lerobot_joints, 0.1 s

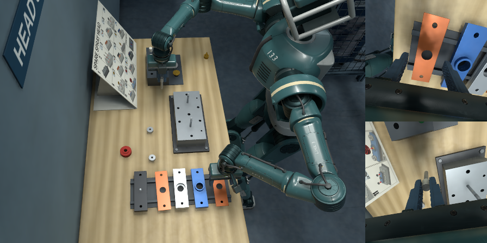R joints 90 16 -90 79 -90 90 -33, 508 -38 145, 0 0 -100, -99 -11 0, 14. L joints 66 99 -89 134 77 -71 -47, 263 383 57, 0 0 -100, 99 11 0, 66. Torso joints 440. Base. Camera 452 875 1179, -3 -56 -83, -100 -2 5
{"right_j1.pos": 89.8, "right_j2.pos": 16.2, "right_j3.pos": -90.1, "right_j4.pos": 79.2, "right_j5.pos": -90.3, "right_j6.pos": 89.9, "right_j7.pos": -33.1, "right_grip.pos": 13, "left_j1.pos": 65.6, "left_j2.pos": 98.6, "left_j3.pos": -88.6, "left_j4.pos": 133.5, "left_j5.pos": 76.6, "left_j6.pos": -71.2, "left_j7.pos": -46.7, "left_grip.pos": 60, "t1.pos": 440.0, "forward.pos": 0.0, "left.pos": 0.0, "turn_left.pos": 0.0}

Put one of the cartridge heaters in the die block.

{"right_j1.pos": 89.9, "right_j2.pos": 10.1, "right_j3.pos": -89.8, "right_j4.pos": 79.8, "right_j5.pos": -90.1, "right_j6.pos": 90.1, "right_j7.pos": -26.5, "right_grip.pos": 0, "left_j1.pos": 65.6, "left_j2.pos": 98.7, "left_j3.pos": -88.6, "left_j4.pos": 133.6, "left_j5.pos": 76.6, "left_j6.pos": -71.1, "left_j7.pos": -46.7, "left_grip.pos": 60, "t1.pos": 440.1, "forward.pos": 0.0, "left.pos": 0.0, "turn_left.pos": 0.0}
